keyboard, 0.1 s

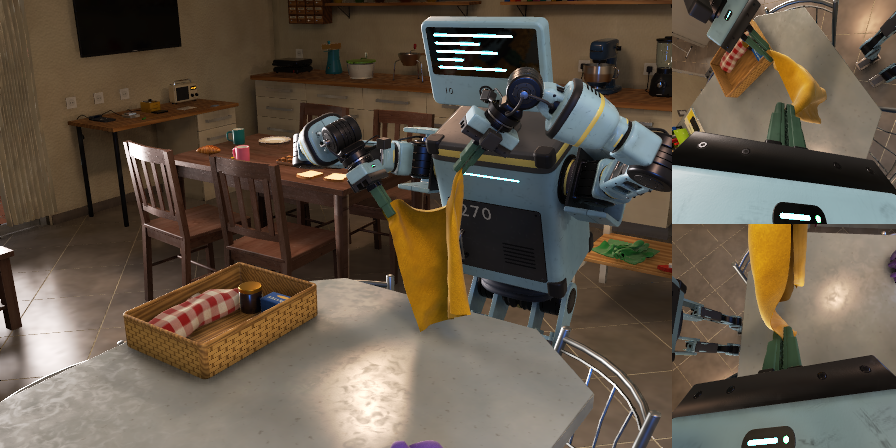R 108 500 1566, 50 79 -34, -40 -13 -91, 2. L 251 377 1473, -53 80 26, 84 53 8, 2. Base. Camera 1685, -1 32 95, 100 3 0

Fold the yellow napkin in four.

R> a5 r11 w6 e3 j4 x2 L> d6 f6 s6 i4 q5 x2
